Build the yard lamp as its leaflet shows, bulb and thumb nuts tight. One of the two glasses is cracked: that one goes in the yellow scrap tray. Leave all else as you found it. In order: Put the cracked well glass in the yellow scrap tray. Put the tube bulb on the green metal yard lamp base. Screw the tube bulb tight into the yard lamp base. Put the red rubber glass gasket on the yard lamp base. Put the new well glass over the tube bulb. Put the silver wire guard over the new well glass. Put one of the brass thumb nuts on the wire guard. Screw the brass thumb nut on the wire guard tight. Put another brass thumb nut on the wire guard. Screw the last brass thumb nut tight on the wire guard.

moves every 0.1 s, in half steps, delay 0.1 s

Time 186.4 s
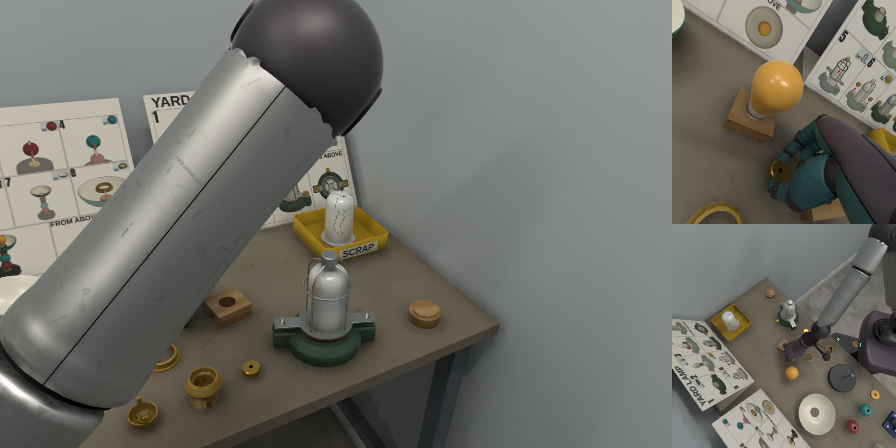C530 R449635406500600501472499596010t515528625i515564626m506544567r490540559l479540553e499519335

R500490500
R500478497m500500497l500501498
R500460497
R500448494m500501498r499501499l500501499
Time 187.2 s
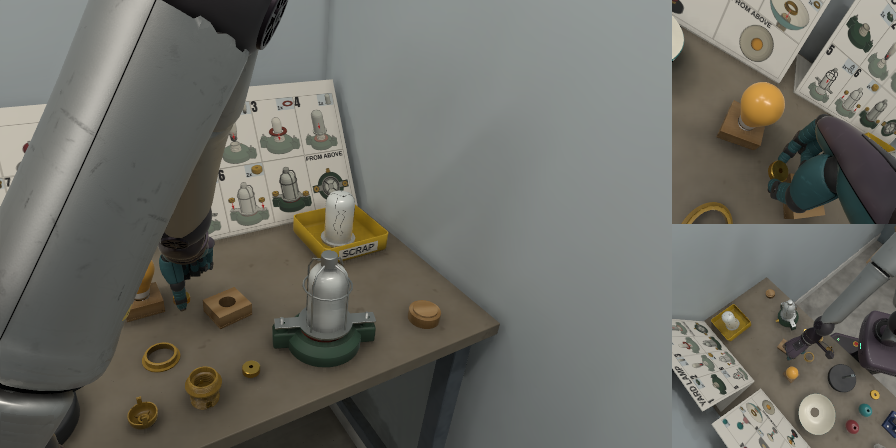C530 R449624406500600500472500596011t515529625i515564626m506545563r490542556l478542551e477503328

R513420501
R527416496
R542424494500502500500
R555432493500504500500
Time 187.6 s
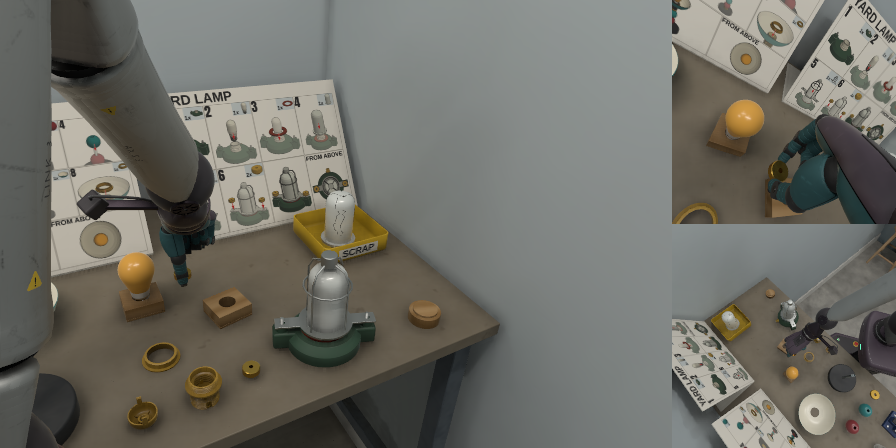C530 R452611406500600501472499596011t515529625i515564626m506545563r490543556l478542551e457495320

R561438493
R564440493500504500500
R566440493
R568442492500504500500
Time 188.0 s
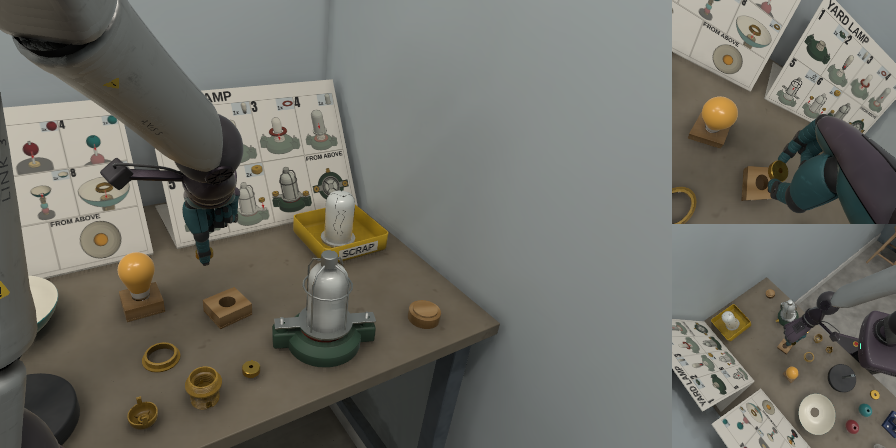C530 R462601405500600501474499597011t515529625i515564626m506545563r490543556l478542551e454493314

R568442492500504500500
R568446492499504499500
R569448493500504500500
R574458494
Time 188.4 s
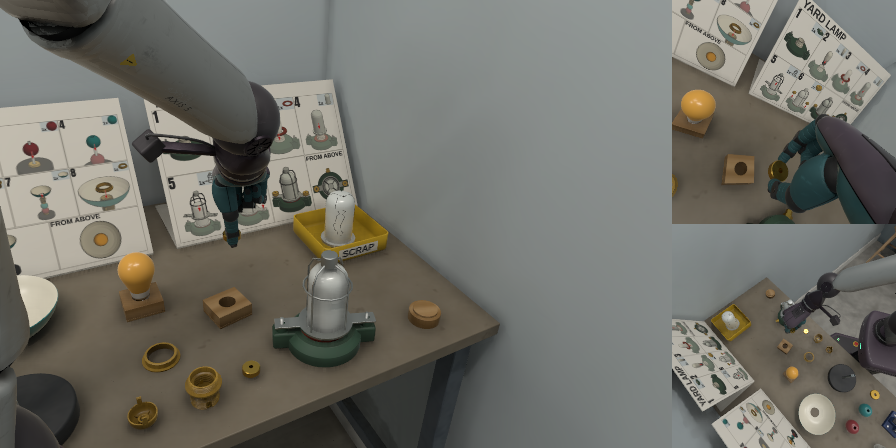C530 R473592405500600501476499597011t515529625i515564626m506545563r490543556l478542551e454493310

R578470493500504500500
R583484493
R586492493
R589496493500502500500
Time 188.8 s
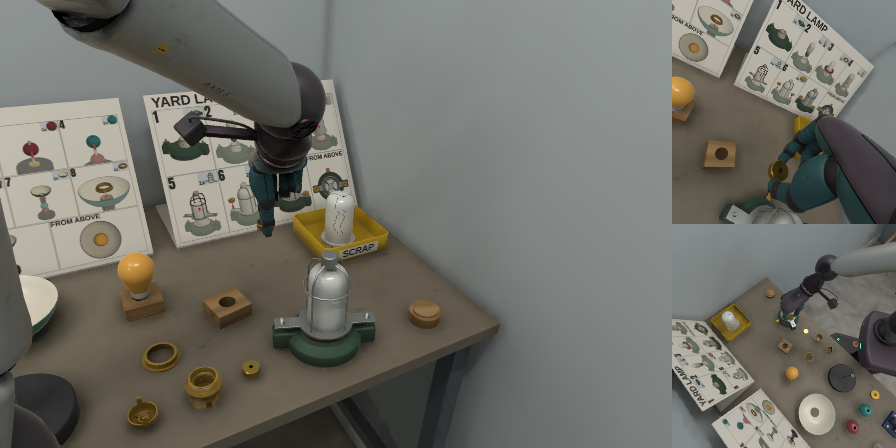C530 R486589404500600501478499597011t515529625i515564626m506545563r490543556l478542551e456493312

R591498495500504500500
R589500493
R588500492
R589498490500502500500
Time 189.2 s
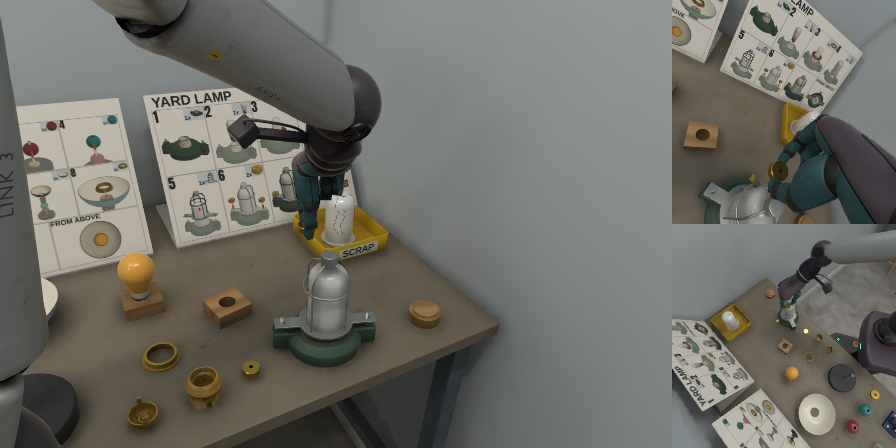C530 R500589403500600501479499598011t515529625i515564626m506545563r490543556l478542551e461495316

R591498492500504500500
R588498492
R585500492
R575510493500502500500
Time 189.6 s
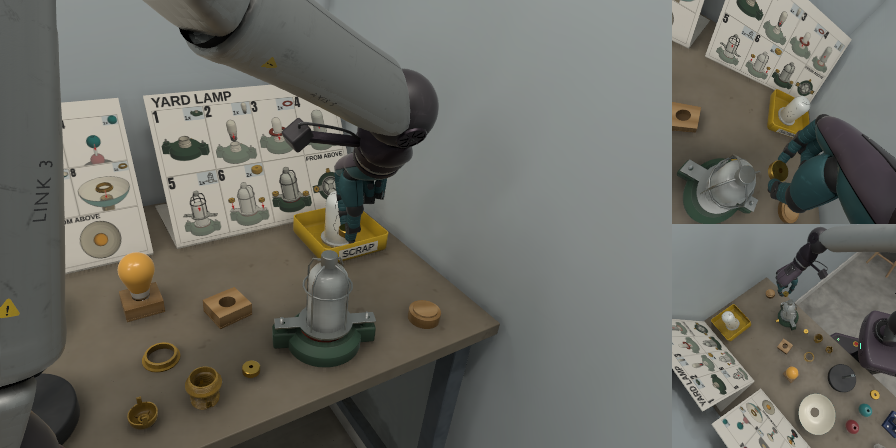C530 R516589402500600501481499598011t515529625i515564626m506545563r490543556l478542551e467497321

R562522494e534518531
R542542494501502499500
R523558497
R507574496
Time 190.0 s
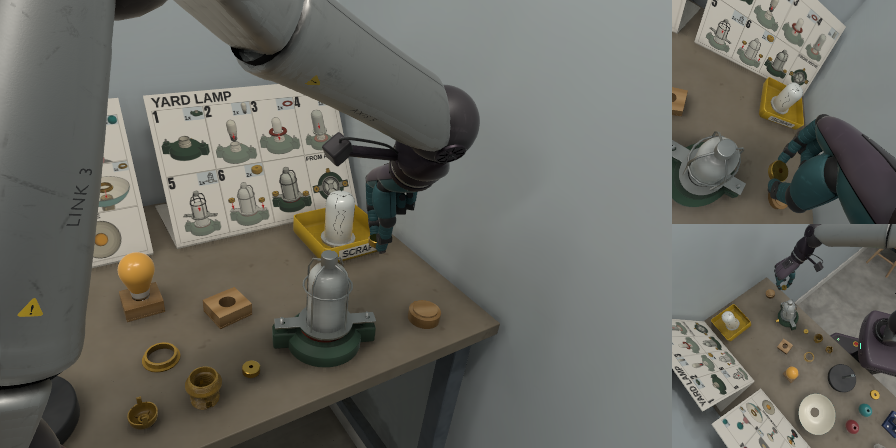C530 R523596402500600501482499598011t515529625i515564626m506545563r490543556l478542551e473500325

R497582497
R494586497
R493586499
R493580499
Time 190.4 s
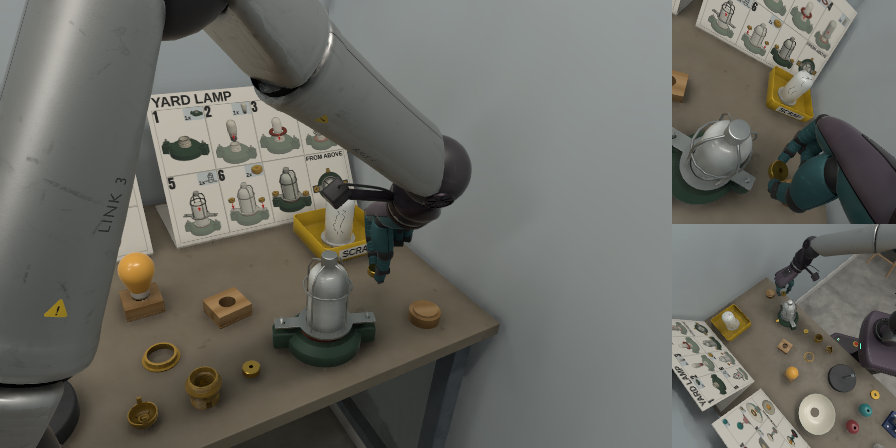C530 R523608402500600501482499598011t515529625i515564626m506545563r490543556l478542551e478503329

R493572499
R494558497
R494544497500500500500
R497526497
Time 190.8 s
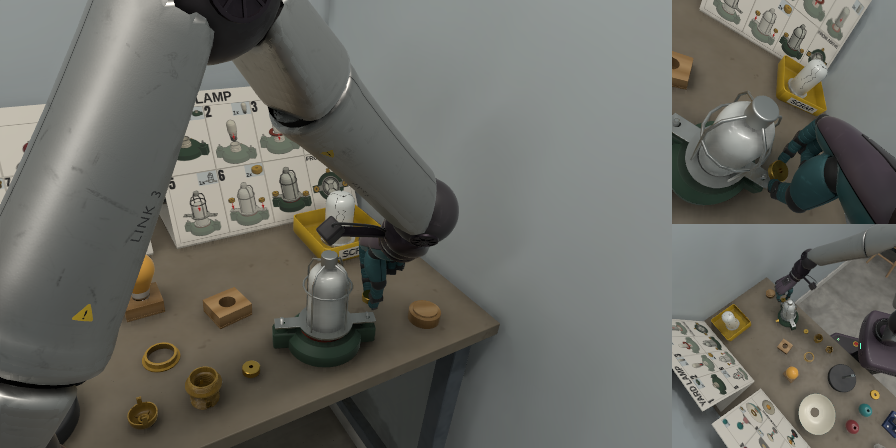C530 R522620402500600501482499598011t515529625i515564626m506545563r490543556l478542551e483507332

hold
R499504499
hold
hold
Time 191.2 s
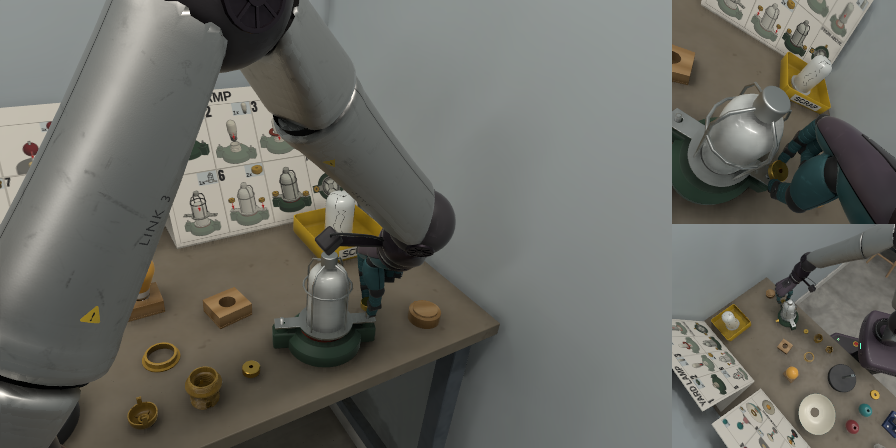C530 R522621402500600501482499598011t515529625i515564626m506545563r490543556l478542551e484507332

hold
R500498497
hold
R501500496
R500502497
R500504497
R499504499
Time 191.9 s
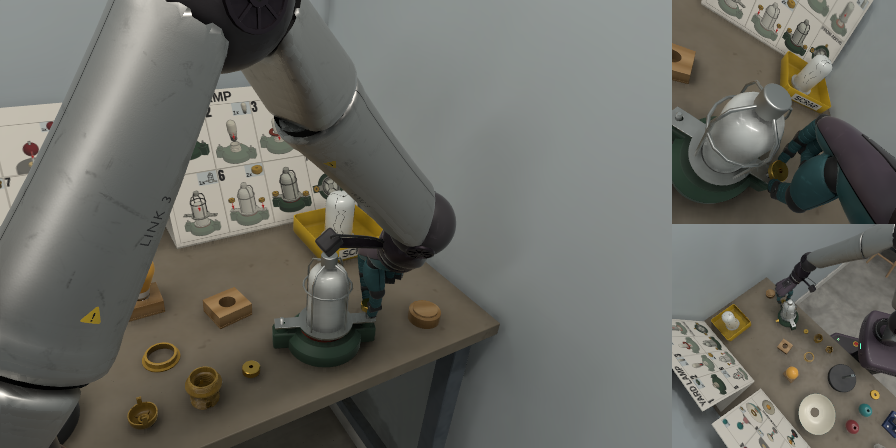C530 R522621401500600501482499598011t515529625i515564626m506545563r490543556l478542551e484508332

R500504497
R499504499
R500504497
R499504499
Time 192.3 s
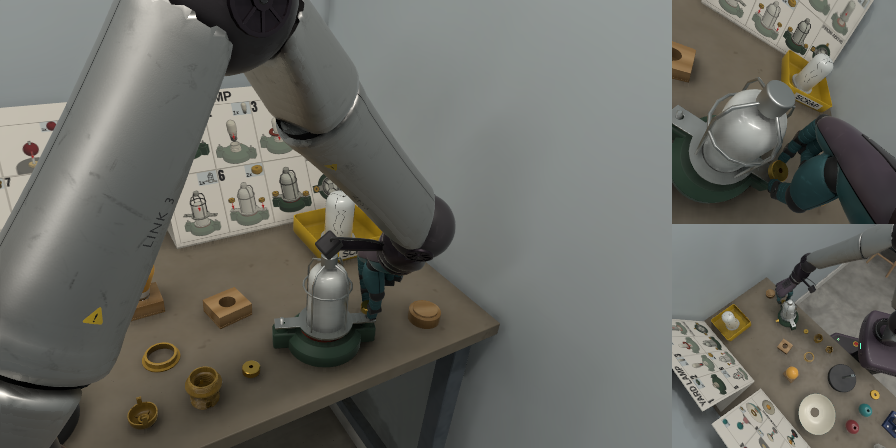C530 R522622401500600501482499598011t515529625i515564626m506545563r490543556l478542551e485508332

R499504499
R499506499
R499498499
hold
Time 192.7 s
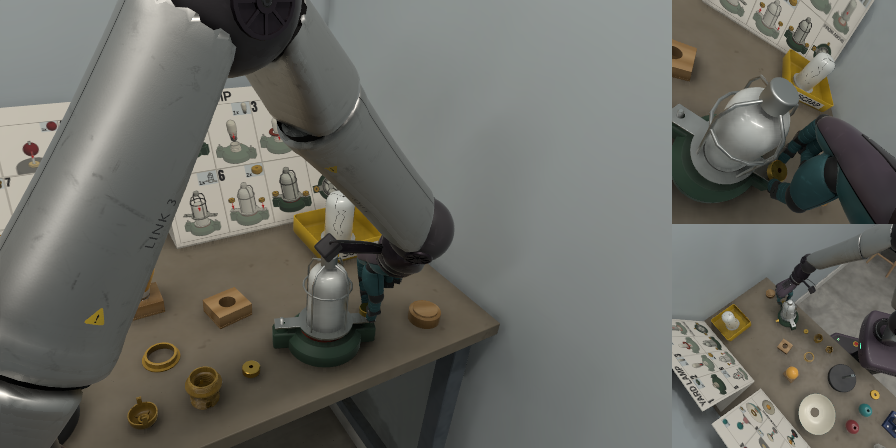C530 R522623401500600501482499598011t515528625i515564625m506545563r490543556l478542551e485508333

hold
hold
hold
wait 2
R500500497
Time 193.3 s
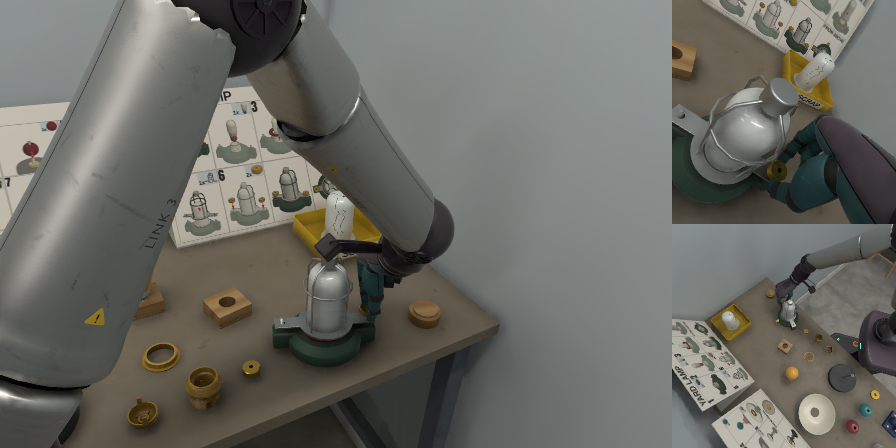C530 R522622401500600501482499598011t515528625i515564625m506545563r490543556l478542551e485508332

hold
hold
hold
hold
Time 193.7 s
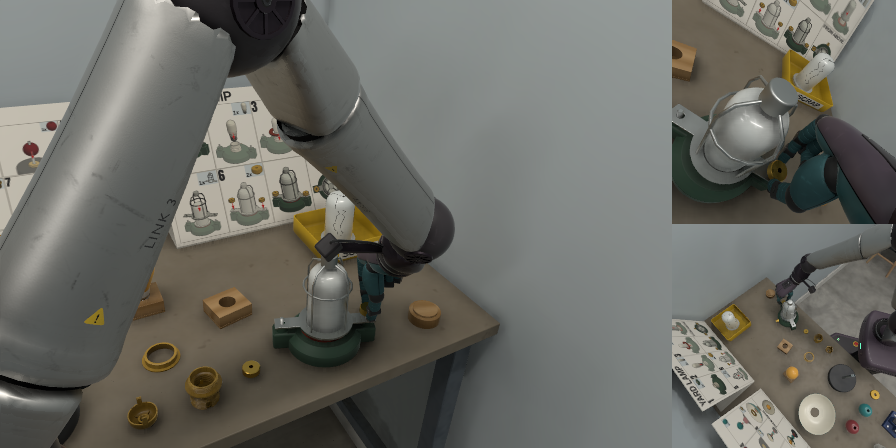C530 R522623401500600501482499598011t515528625i515564626m506545563r490543556l478542551e485508332

Rt501504499i501496499m500500501r500500501l500500501
Rt500496500i500504500m500500502r500499502
Rt498495500i501505500m500500503l500499502
Rt493497500i507503500m500500503r500499502l501499502
Rt487502500i512498500r500500502l501499502
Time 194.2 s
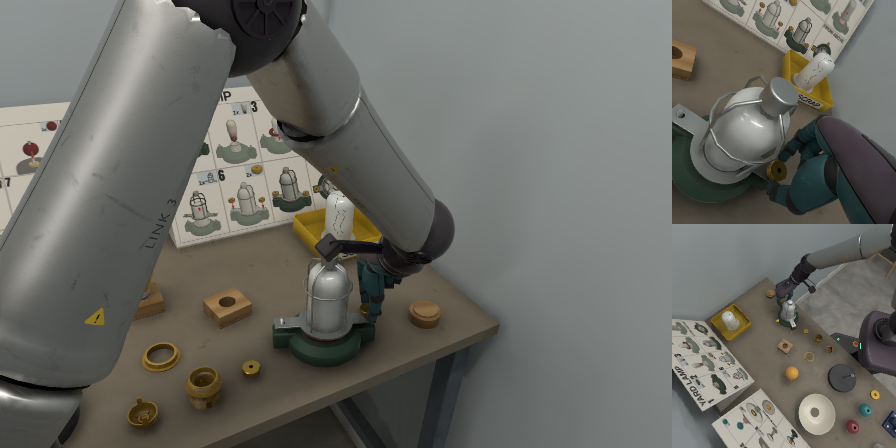C530 R522623401500600501482499598017t513524625i517568626m506545566r490542558l478541553e485508332

Rt485507500i514493500m500500502r500500502
Rt490508500i510492500l500500501
Rt498509500i503492499m500500502r500500501l500500501
Rt505510499i496490498r500500501l500500501
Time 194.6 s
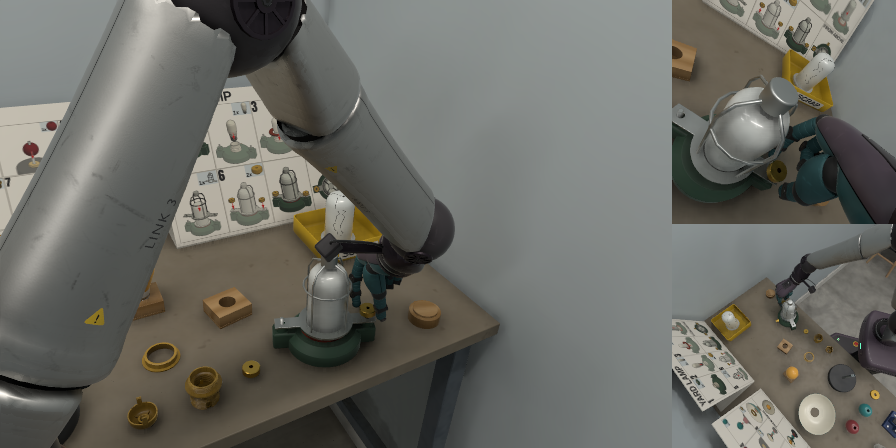C530 R522623401500600501482499598005t499532625i532560626m506545568r490542560l478541554e485508332

Rt508511499i493490497
Rt508506500i494493498
Rt509504500r500500501
Rt509505499i495494498m500500501l500500501
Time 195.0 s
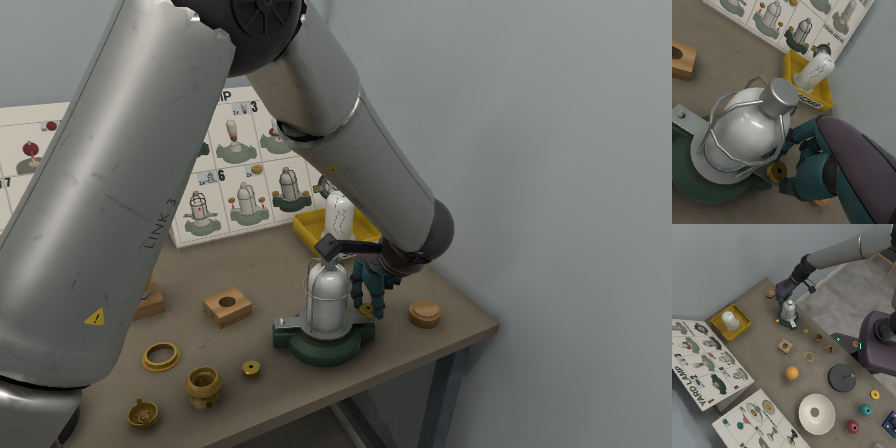C530 R522623401500600501482499598003t503534625i528559626m506545569r490542561l478541555e485508332

Rt510505498i494494497
Rt510506498i493494497
Rt510506498i493493497
Rt510507498i494492497
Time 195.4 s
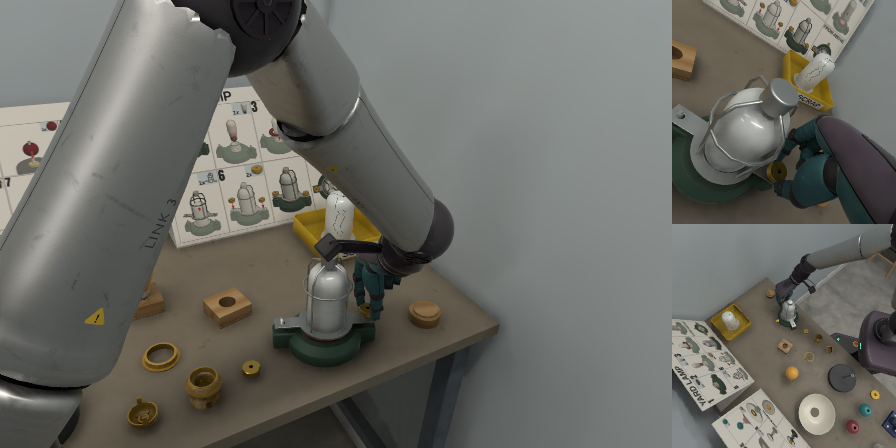C530 R522623401500600501482499598008t510531625i520563626m506545569r490542561l478541556e485508332

Rt509508497i495491497
Rt508509497
Rt503497500i498501500
Rt502494500i500504500
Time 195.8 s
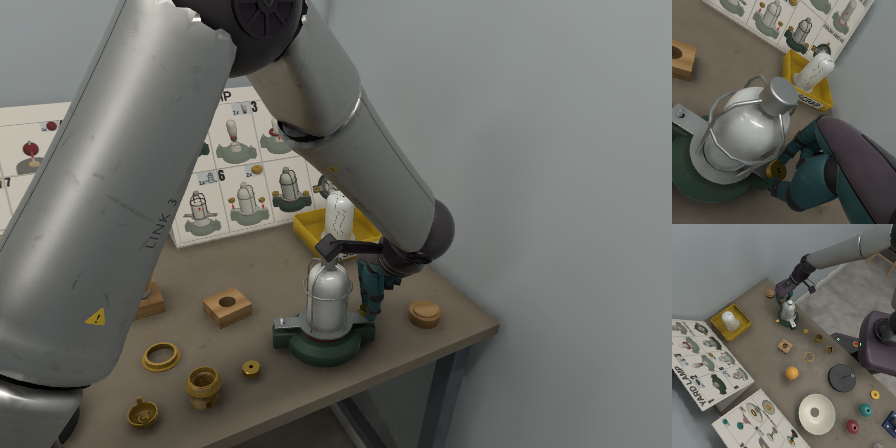C530 R522623401500600501482499598009t516530625i515564626m506545569r490542561l478541556e485508332

Ri499505500
Rt496496500i504503500
Rt488500500i510500500
Rt484505500i515495500
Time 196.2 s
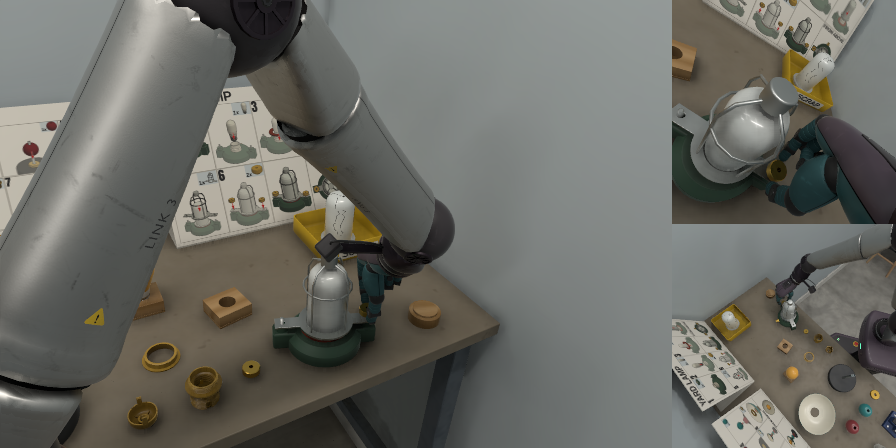C530 R522623401500600501482499598016t509525625i522568626m506545570r490542561l478541556e485508332

Rt485508500i513493500
Rt493509500i506492500
Rt502510500i498490499
Rt508511499i494489497
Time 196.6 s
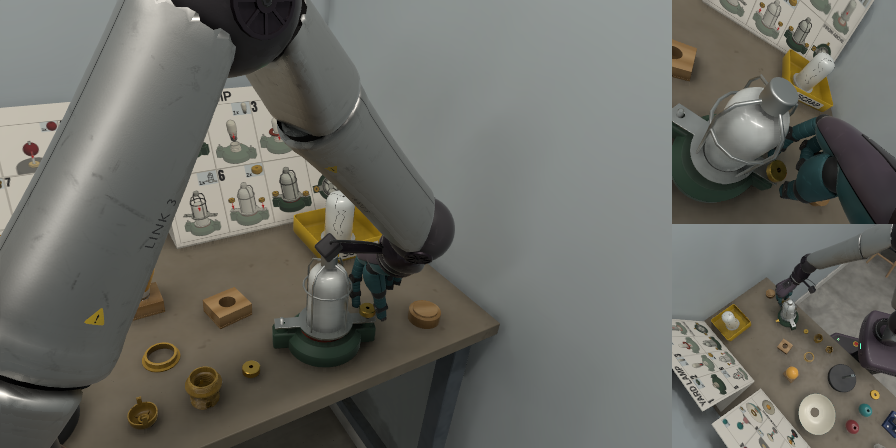C530 R522623401500600501482499598003t500534625i531560626m506545570r490542561l478541556e485508332

Rt509507500
Rt508505500i495493498
Rt509504499
Rt510504498i494494497
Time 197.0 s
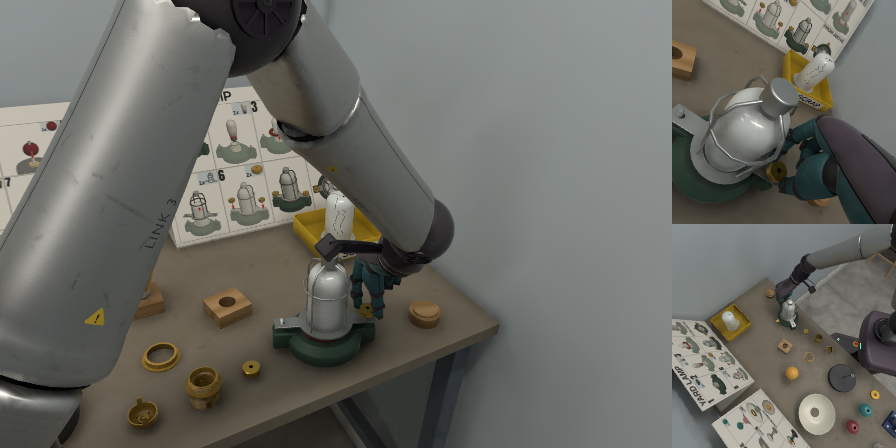C530 R522623401500600501482499598003t504534625i528560626m506545570r490542561l478541556e485508332

Rt510505498i493493497
Rt511506498i493493497
Rt511507498i493492497
Rt511509498i494491497
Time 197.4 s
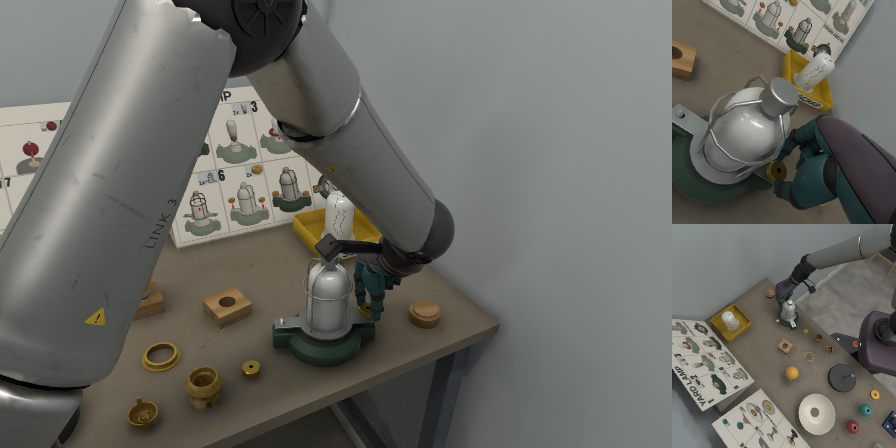C530 R522623401500600501482499598010t511529625i519564626m506545570r490542561l478541556e485508332

hold
R499498499t505500500i498500500
Rt503497500i499503500
Rt502495500i499505500
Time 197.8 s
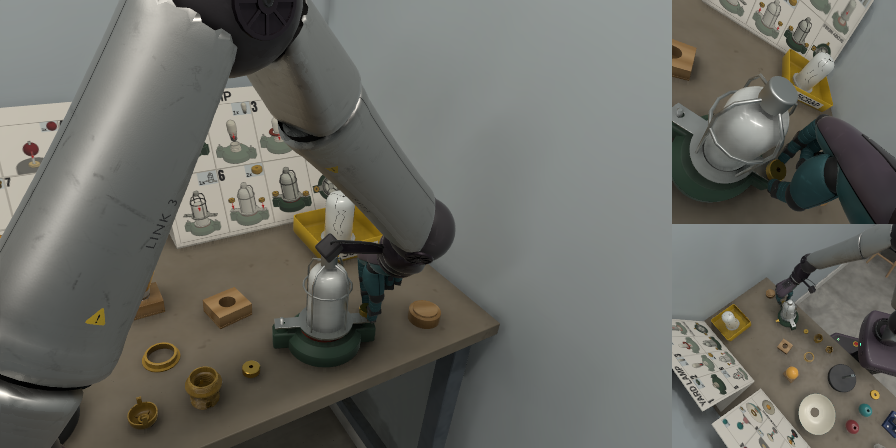C530 R522623401500600501482499598013t515527625i515566626m506545570r490542561l478541556e485508332

Rt499496499i501503499
Rt491499499i507501499
Rt485504500i513497500
Rt484507500i515493500
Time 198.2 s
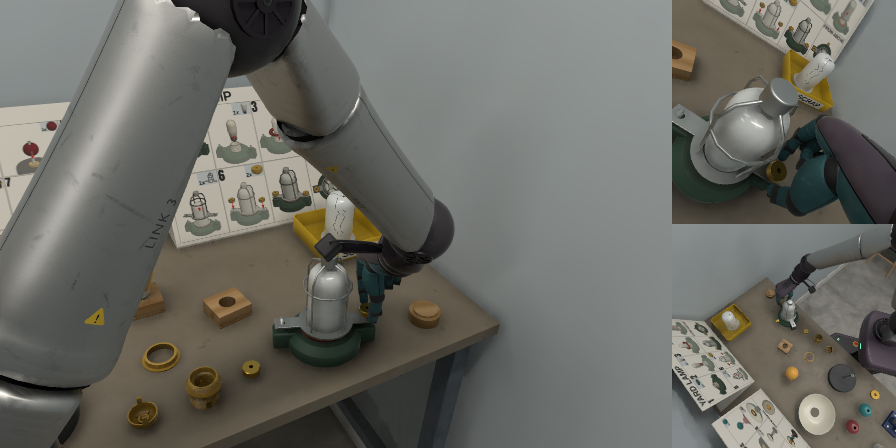C530 R522623401500600501482499598016t508525625i522568625m506545570r490542561l478541556e485508332

Rt490508500i509492500
Rt499509500i501491499
Rt506511499i495490498
Rt509511499i494490498
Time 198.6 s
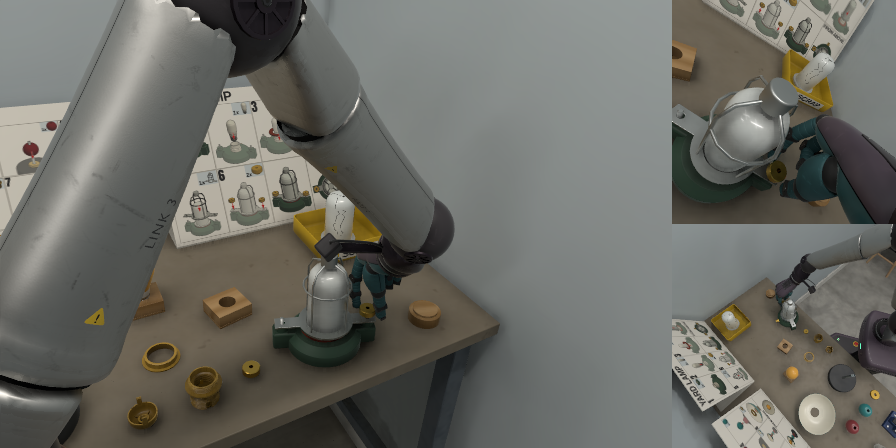C530 R522623401500600501482499598002t501535625i530559625m506545570r490542561l478541556e485508332

Rt509506500i495493498
Rt509504500
Rt510504499i495494497
Rt510505498i494494497
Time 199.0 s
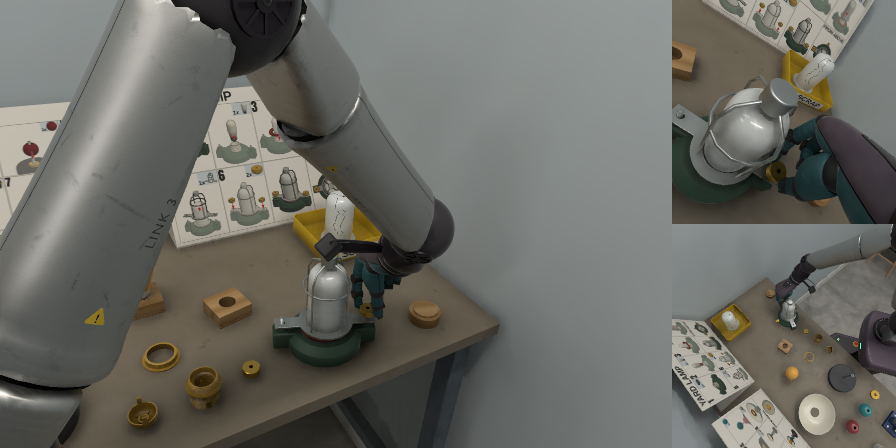C530 R522623401500600501482499598003t503534625i527560626m506545570r490542561l478541556e485508332

Rt511505498i493493497
Rt512506498i493493497
Rt512507498i494492497
Ri495491497
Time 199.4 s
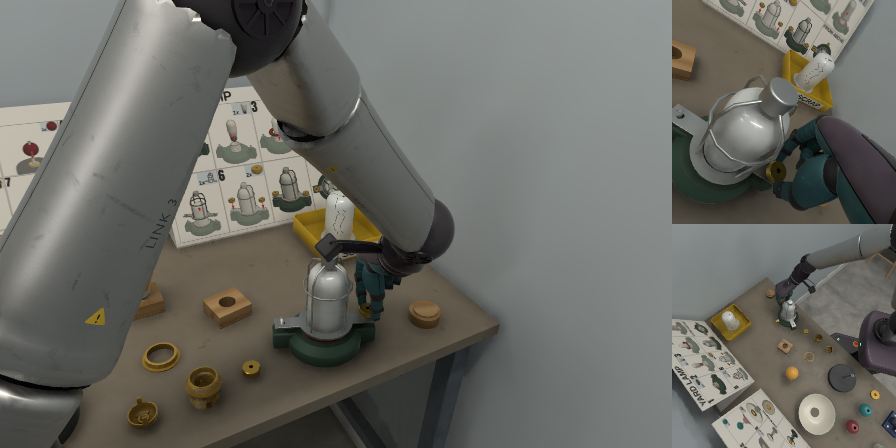C530 R522623401500600501482499598010t511529625i519564626m506545570r490542561l478541556e485508332

Rt508510497
Rt503498500i498502500
Rt502496500i499505500
Rt500495500
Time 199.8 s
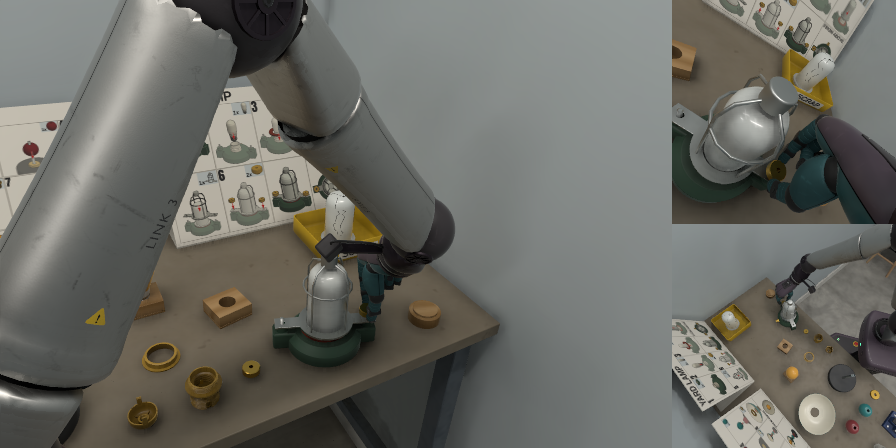C530 R522623401500600501482499598014t516526625i515567626m506545570r490542561l478541556e485508332

Rt495497500i505503500
Rt488501500i512499500
Rt484506500i515494500
Rt487509500i512492500
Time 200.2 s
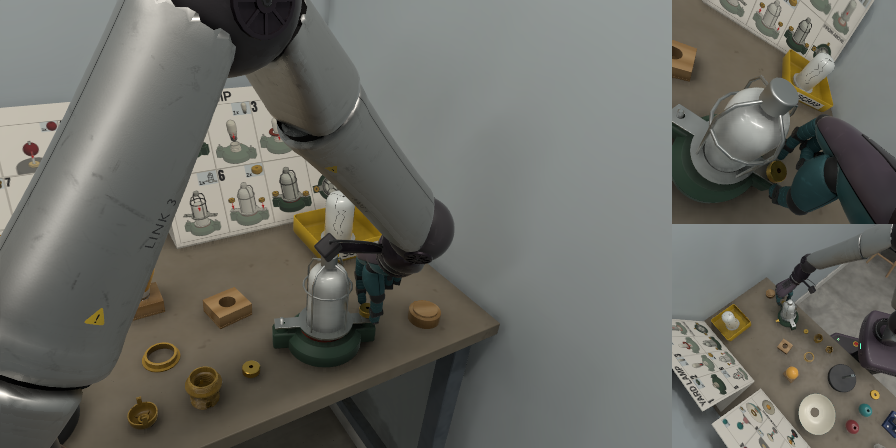C530 R522623401500600501482499598015t505526625i526567626m506545570r490542561l478541556e485508332

Rt495509499i504491499
Rt504510499i498490498
Rt508511499i494489498
Rt509506500i495492498
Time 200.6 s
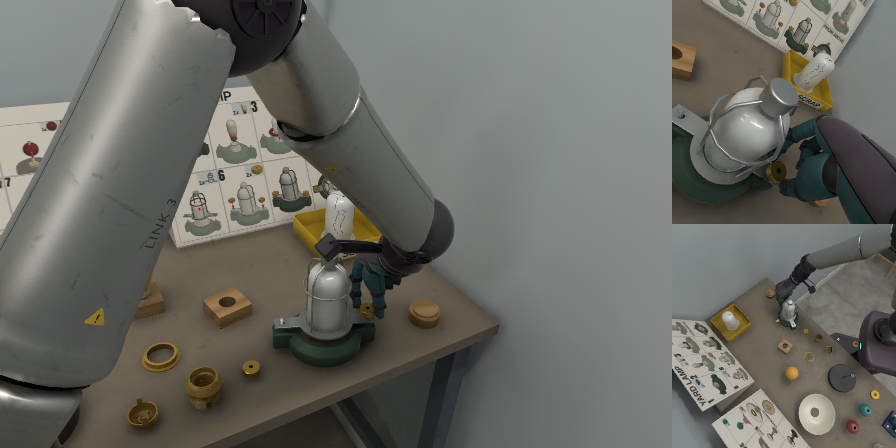C530 R522623401500600501482499598000t502536625i529558626m506545570r490542561l478541556e485508332

R500500497t508504500i495494498
Rt508503499i495494497
Rt509503499i494494497
Rt510504498i493494497
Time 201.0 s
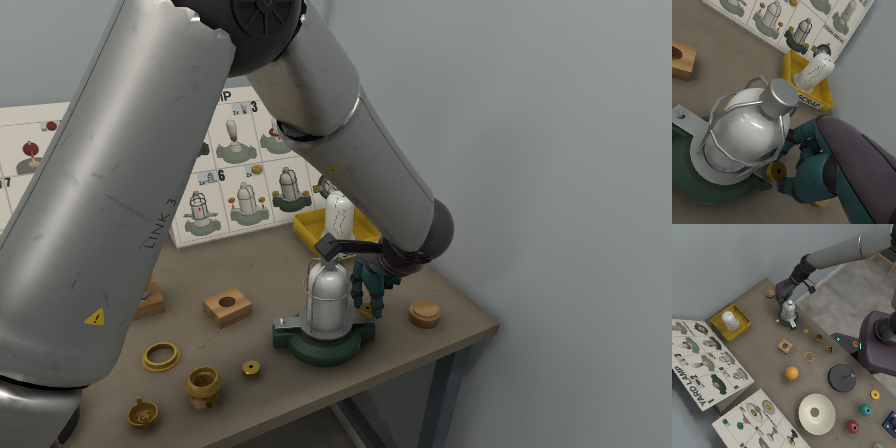C530 R522623401500600501482499598003t505534624i526560626m506545570r490542561l478541556e485508332

Rt511504498i493494497
Rt511506498i493493497
Rt510507498i495492497
Rt508508498i497491498
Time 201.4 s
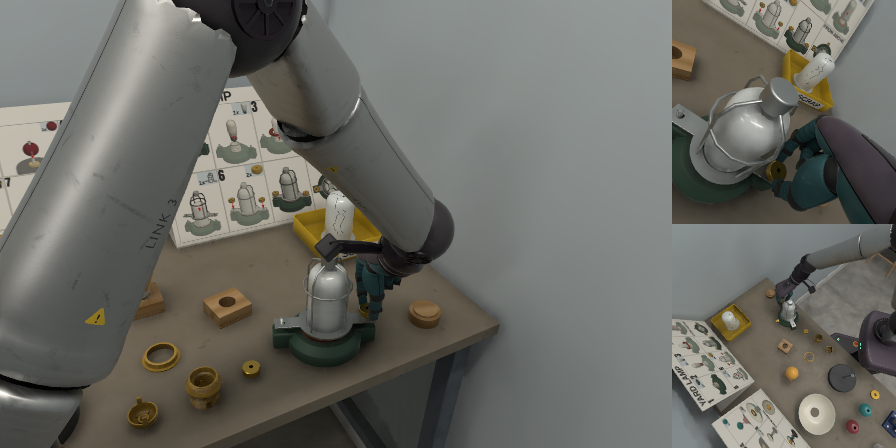C530 R522623401500600501482499598008t513531625i518564625m506545570r490542561l478541556e485508332

Rt504498500i498501500
Rt502495500i498503500
Rt502493500i499504500
Rt497495500i502503500
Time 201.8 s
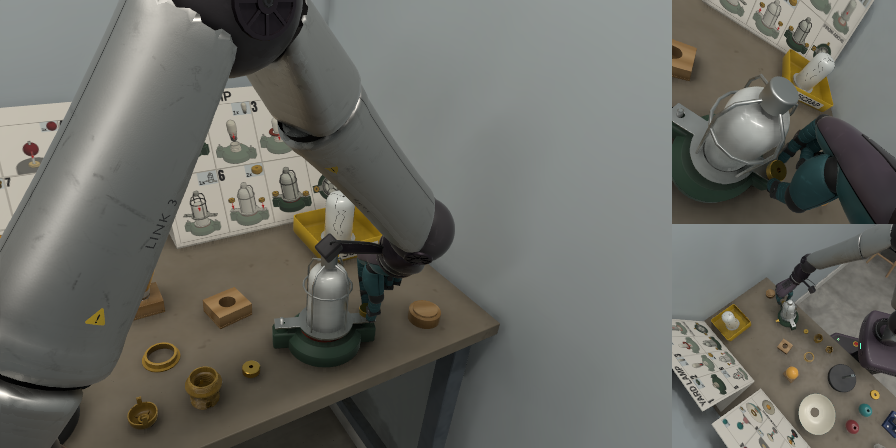C530 R522623401500600501482499598014t517526625i515567626m506545570r490542561l478541556e485508332

Rt490499500i509501500
Rt484504500i514496500
Rt485508500i514493500
Rt492509500i508492499
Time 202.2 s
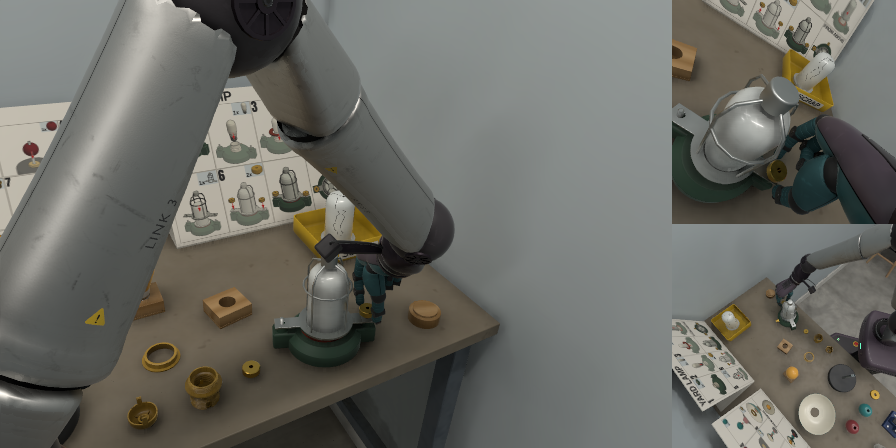C530 R522623401500600501482499598012t502527625i529565626m506545570r490542561l478541556e485508332

Rt501510500i500491499
Rt507511500i494490498
Rt508510499i493490498
Rt509505500i495493498
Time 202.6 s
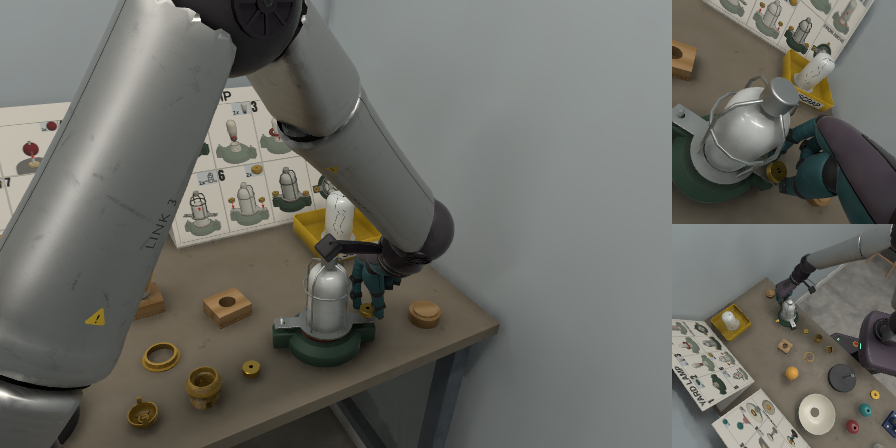C530 R522623401500600501482499598001t501535625i528559626m506545570r490542561l478541556e485508332

Rt509504499i495493497
Rt510504499i495494497
Rt510505498i493494497
Rt511506498i493493497
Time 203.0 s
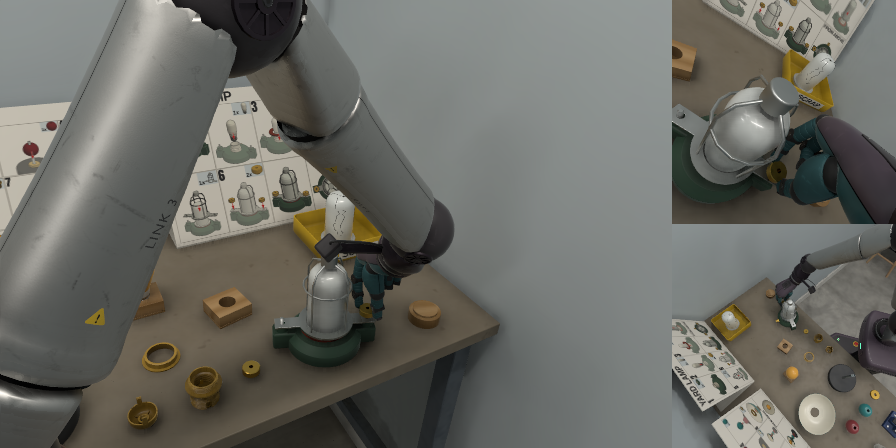C530 R522623401500600501482499598006t505532625i525561626m506545570r490542561l478541556e485508332

Rt511507498i493492497
Rt510509497i494491497
Rt509510497
hold
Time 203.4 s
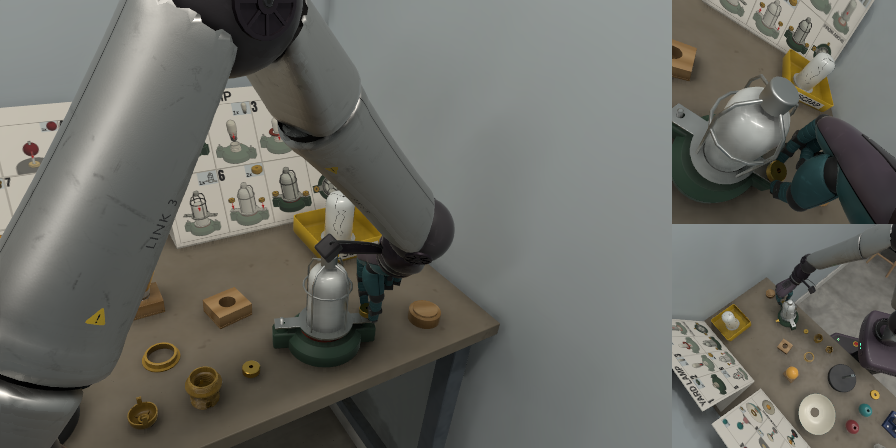C530 R522623401500600501482499598011t515528625i515564626m506545569r490542561l478541556e485508332

Rt503498500i499502500
Rt502495500i499505500
Rt500496500i500505500
Rt493498500i506502500
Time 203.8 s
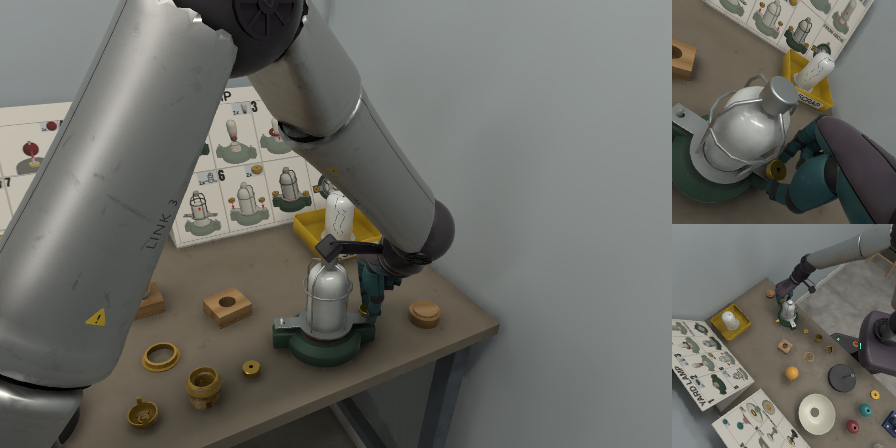C530 R522623401500600501482499598016t516525625i515568626m506545570r490542561l478541556e485508332

Rt486503500i512498500
Rt483507500i515494500
Rt489508500i511492500
Rt498509499i504491499
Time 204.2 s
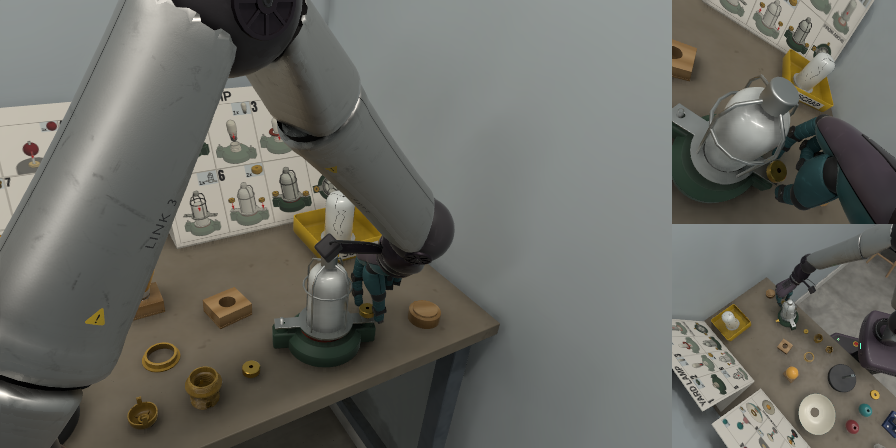C530 R522623401500600501482499598010t499529625i530563626m506545570r490542561l478541556e485508332

Rt506511499i497490498
Rt509511499i494489497
Rt508505500i494492498
Rt508504500i494493498
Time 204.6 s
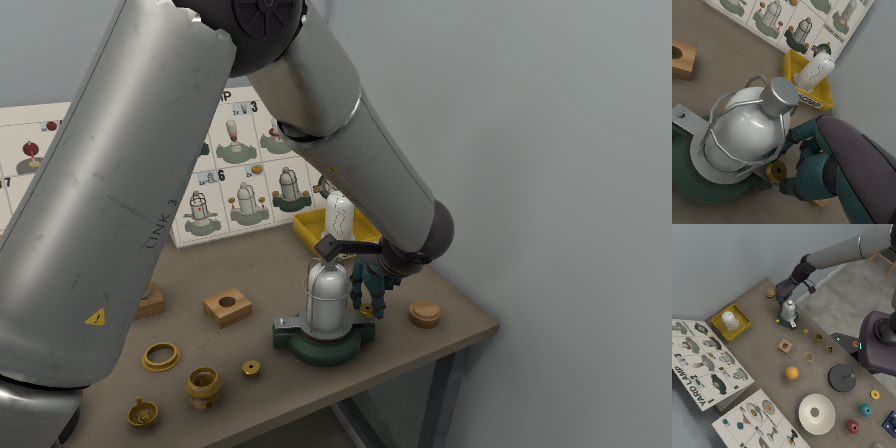C530 R522623401500600501482499598002t502535625i529559626m506545570r490542561l478541556e485508332

Rt509504499i494494497
Rt510505499i494494497
Rt511505498i494493497
Rt511506498i493493497
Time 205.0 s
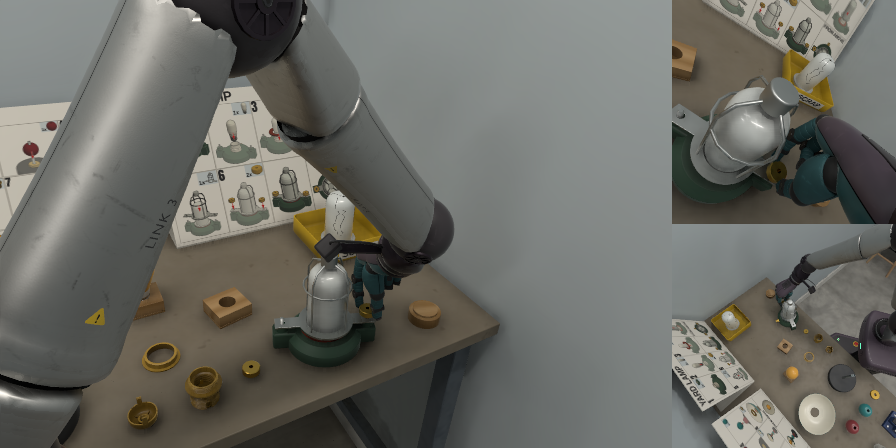C530 R522623401500600501482499598007t507531625i523562626m506545570r490542561l478541556e485508332

Rt511507498i493492497
Rt510509497
Rt508510497
Rt503499500i498501500
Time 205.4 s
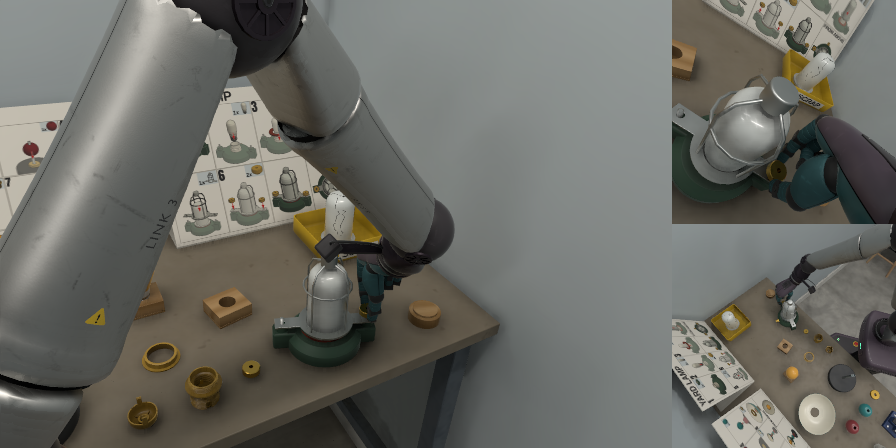C530 R522623401500600501482499598010t515529625i516564626m506545570r490542561l478541556e485508332

Rt502496500i498504500
Rt501495500i499505500
Rt496497500i503503500
Rt489500500i510500500
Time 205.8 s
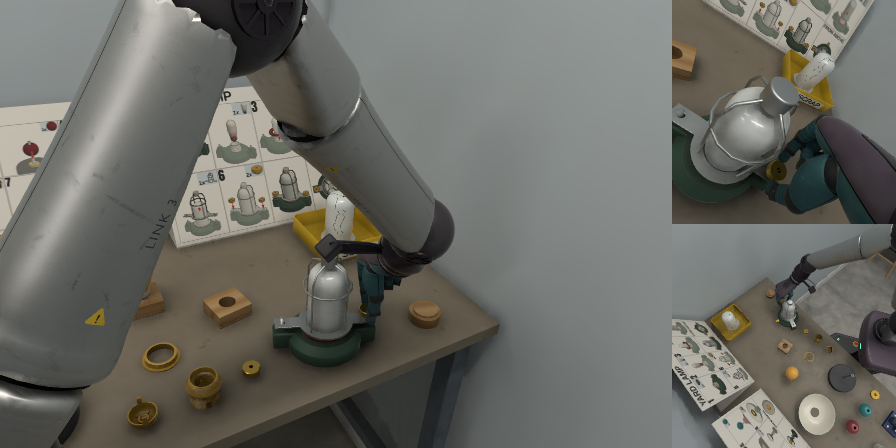C530 R522623401500600501482499598017t516524625i516568626m506545570r490542561l478541556e485508332

Rt484505500i515495500
Rt485508500i513493500
Rt493509499i506492499
Rt502510499i498490498
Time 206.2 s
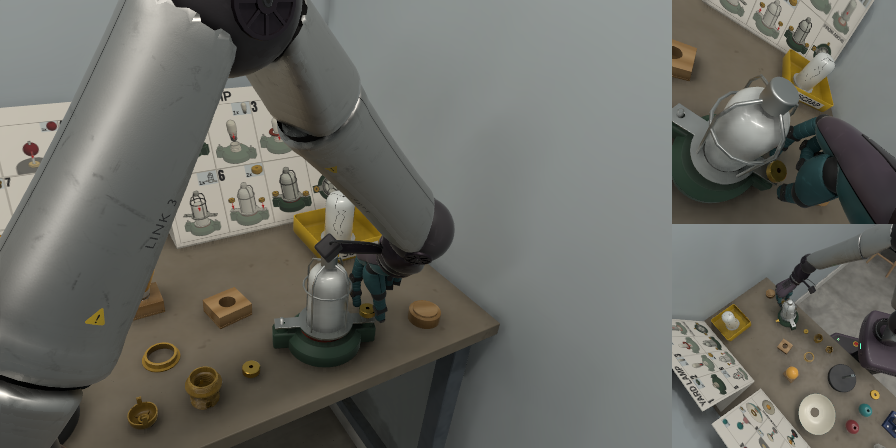C530 R522623401500600501482499598007t498531625i531562626m506545570r490542561l478541556e485508332

Rt508511499i494489497
Rt510506500
Ri495493498
Rt508503500i495494498
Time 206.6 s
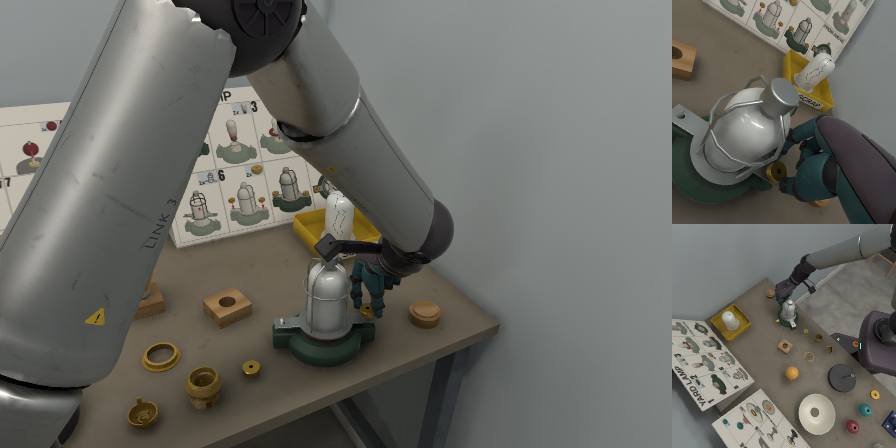C530 R522623401500600501482499598001t503536625i528559625m506545570r490542561l478541556e485508332

Rt508504499i494494498
Rt510504498i494494497
Rt511505498i494493497
Rt511506498i494493497
